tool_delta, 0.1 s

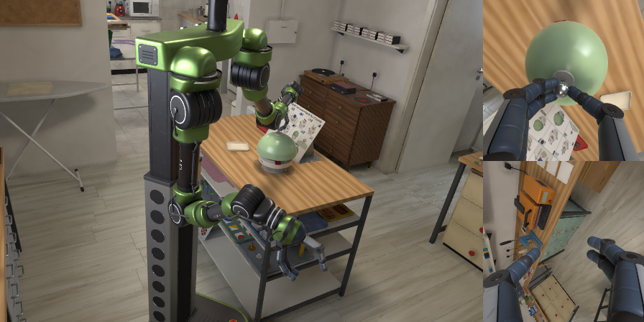R 235 708 764, 52 78 -35, -73 62 30, 72, tips 0 -45 145, 12 44 147, -12 44 147. L 285 835 2021, 7 100 -2, -97 7 21, 12, tips 0 14 143, 12 -15 145, -12 -15 145. Base. Camera 1093, 4 47 88, 100 -9 0

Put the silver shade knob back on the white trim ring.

R500500500500500500501t500500500i500500500m500500500 L501500502500500500488t500475487i500524487m500524487 B500500500
